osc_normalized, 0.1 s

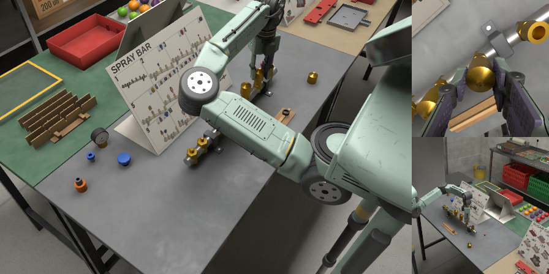R 579 -317 110, 0 0 -100, -59 -81 0, 32. Base. Camera 191 548 830, 38 -55 -75, -82 -58 0

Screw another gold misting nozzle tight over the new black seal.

[0.001, 0.003, 0.000, 0.001, -0.002, -0.303, 0.62, 0.000, 0.000, 0.000]
